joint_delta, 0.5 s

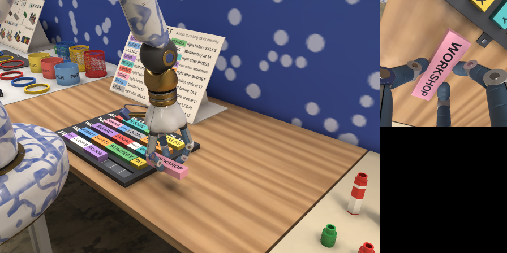R joints 32 30 13 129 -16 17 -10, 411 -123 81, 9 0 -100, 99 7 9, 33, tips 0 -30 148, 18 11 147, -18 11 147. Torso joints 566. Base. Camera -74 -643 514, 65 61 -44, 69 -73 1

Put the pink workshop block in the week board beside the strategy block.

R273460434590527450680485t500510497i497493498m503493498 B500500500
